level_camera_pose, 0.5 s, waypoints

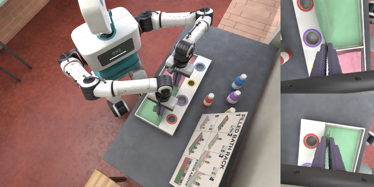R 5 905 299, -8 99 -12, -86 -1 51, 7. L 95 898 459, -7 99 -13, -86 0 52, 5. Base. Camera 1063, -10 91 41, 99 11 0
R501726325492599488414499551007 L524725365493599487414500552005 B500500500

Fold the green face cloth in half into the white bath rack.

R499730326492599487414500551004 L523729366493599487414500552006
